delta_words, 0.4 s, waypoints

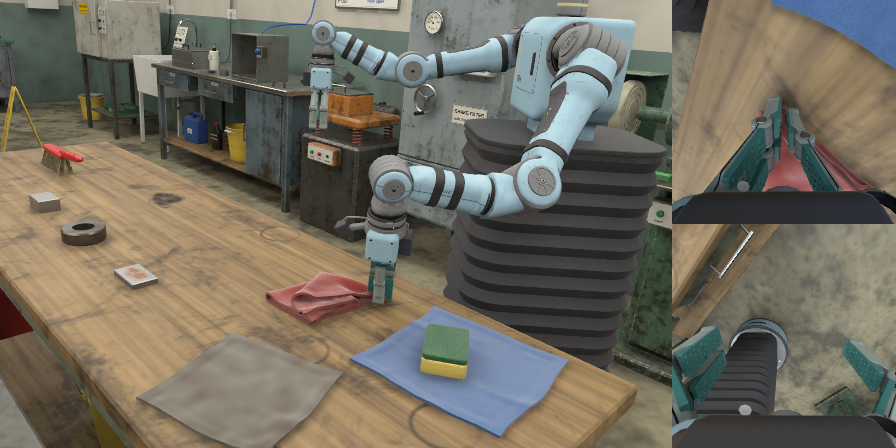R -28 276 1536, 0 100 0, 4 0 100, 120. L 103 464 935, 2 97 22, -22 22 -95, 4. Camera 484, 2 34 94, 100 -5 0

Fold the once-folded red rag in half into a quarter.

R right 0 L left 2 up 7 near 3 cw 1 tipright 1 close 2
